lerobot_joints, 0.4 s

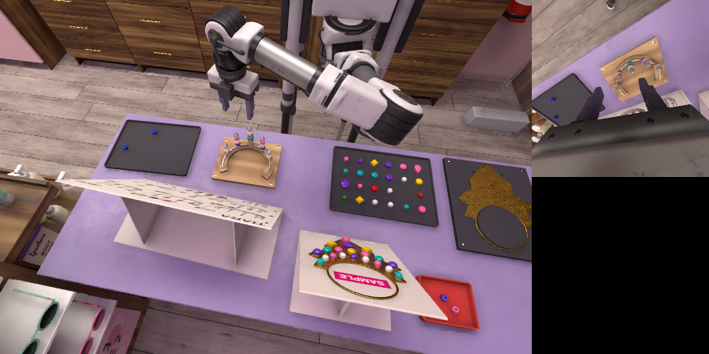R joints -20 105 65 124 63 101 85, 485 -254 169, 0 0 -100, 25 97 0, 63. Torso joints 597. Base. Camera 975 -77 714, -48 -10 -87, -19 98 -1
{"j1.pos": -19.8, "j2.pos": 105.2, "j3.pos": 64.8, "j4.pos": 123.6, "j5.pos": 63.2, "j6.pos": 101.3, "j7.pos": 84.7, "grip.pos": 57, "t1.pos": 596.5, "forward.pos": 0.0, "left.pos": 0.0, "turn_left.pos": 0.0}

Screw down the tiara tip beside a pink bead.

{"j1.pos": -22.4, "j2.pos": 106.9, "j3.pos": 58.0, "j4.pos": 128.9, "j5.pos": 56.2, "j6.pos": 102.2, "j7.pos": 79.6, "grip.pos": 65, "t1.pos": 596.7, "forward.pos": 0.0, "left.pos": 0.0, "turn_left.pos": 0.0}
